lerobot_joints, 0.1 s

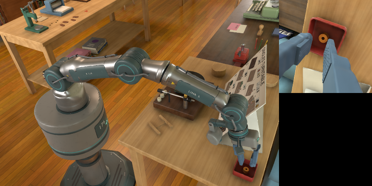R joints 14 66 44 -1 55 -84, 827 -198 60, 25 -8 -97, -91 31 -26, 25. Torso joints 133. Base. Camera 663 -803 876, -25 73 -63, 97 24 -10
{"j1.pos": 13.6, "j2.pos": 65.6, "j3.pos": 43.6, "j4.pos": -1.3, "j5.pos": 55.4, "j6.pos": -84.4, "grip.pos": 27, "t1.pos": 132.7, "forward.pos": 0.0, "left.pos": 0.0, "turn_left.pos": 0.0}

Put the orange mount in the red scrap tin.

{"j1.pos": 13.7, "j2.pos": 58.3, "j3.pos": 53.0, "j4.pos": -1.3, "j5.pos": 53.6, "j6.pos": -84.4, "grip.pos": 67, "t1.pos": 132.8, "forward.pos": 0.0, "left.pos": 0.0, "turn_left.pos": 0.0}
